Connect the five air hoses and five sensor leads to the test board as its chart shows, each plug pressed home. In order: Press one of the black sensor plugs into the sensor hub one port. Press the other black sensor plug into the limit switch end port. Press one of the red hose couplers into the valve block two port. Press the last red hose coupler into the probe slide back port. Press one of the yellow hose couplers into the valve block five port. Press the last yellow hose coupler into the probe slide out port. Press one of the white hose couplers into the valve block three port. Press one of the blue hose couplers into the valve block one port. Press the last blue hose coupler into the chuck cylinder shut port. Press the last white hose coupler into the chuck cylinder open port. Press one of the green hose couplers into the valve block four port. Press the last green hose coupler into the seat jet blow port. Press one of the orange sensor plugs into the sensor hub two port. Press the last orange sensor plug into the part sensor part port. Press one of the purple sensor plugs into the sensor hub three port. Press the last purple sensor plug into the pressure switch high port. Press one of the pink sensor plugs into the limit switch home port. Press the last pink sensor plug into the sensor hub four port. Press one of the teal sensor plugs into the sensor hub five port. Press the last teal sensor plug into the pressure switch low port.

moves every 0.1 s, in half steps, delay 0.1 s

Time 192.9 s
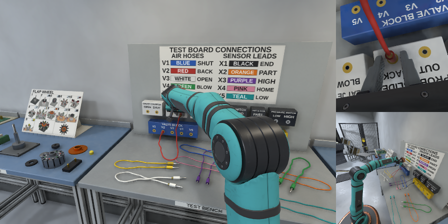C519 R516595514521565573404500527027

R493470459
R490464455
R492464457
R493474471
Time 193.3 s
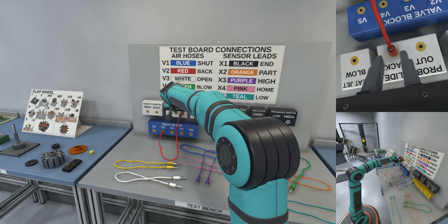C519 R514589507521564574404500527027

R499488486
R501496496
hold
hold
R499496478500506500500
